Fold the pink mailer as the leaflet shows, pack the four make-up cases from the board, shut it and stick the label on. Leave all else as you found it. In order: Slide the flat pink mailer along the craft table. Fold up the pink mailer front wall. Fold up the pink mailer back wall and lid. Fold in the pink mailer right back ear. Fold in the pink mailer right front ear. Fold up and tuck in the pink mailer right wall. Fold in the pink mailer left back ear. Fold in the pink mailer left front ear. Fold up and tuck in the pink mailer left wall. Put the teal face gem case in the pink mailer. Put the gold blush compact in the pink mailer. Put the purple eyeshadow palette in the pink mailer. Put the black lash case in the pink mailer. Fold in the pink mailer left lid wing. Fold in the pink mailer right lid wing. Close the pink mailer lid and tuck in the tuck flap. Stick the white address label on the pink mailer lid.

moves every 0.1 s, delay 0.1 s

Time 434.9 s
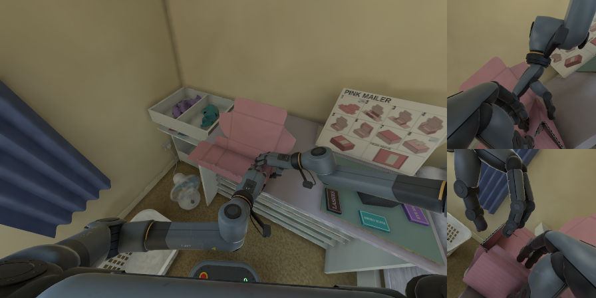C548 R546636340477597512414474544050t517514623i527580624m506581624r485578621e624557261 L535625321526581552462558428026t517475623i525433624m506430624r485430621e423613273 E503548

R500499500t500506499i500496500m500498500
Ri500495500r500497499 Lm500500499
Rt500505500i500496500m500498500 Lm500500499
Rm500498500
Rt500506500i500496500
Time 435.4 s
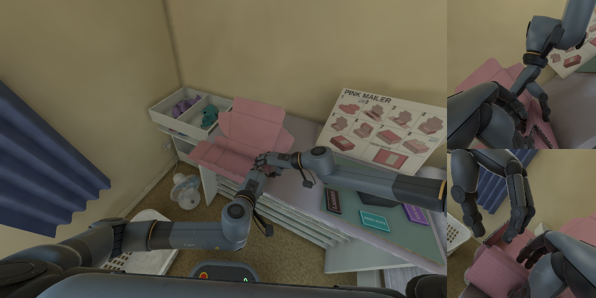C548 R546636340477597512414474544044t517518623i526578625m506579625r485575621e624557261 L536625321526581552462558428029t517476624i526431624m506430624r485430621e424613273 E503548

Rt500505500i500497500m500498500 L500501500e499498503
Rt500503500 L501503501
Rt500502500i500498500 L501505502
Rt500501500i500499500m500500499 L501505502
Rm500501500 L502504502
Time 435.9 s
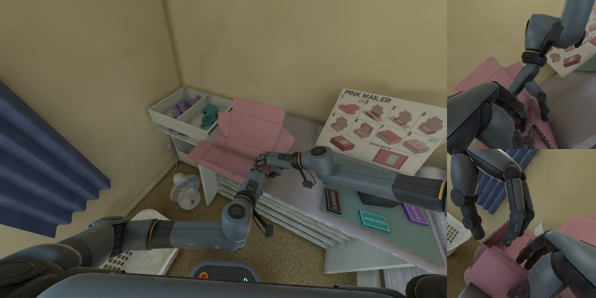C548 R546636340477597512414474544042t517519624i526577625m506578625r485575621e624557261 L536626321526581552462558428029t517476624i526431624m506430624r485430621e424613274 E503548

Rr500501500 L502504503
Rt500501499 L502503504
Ri500499500 L502502504
L502502503
L501501502t500499500
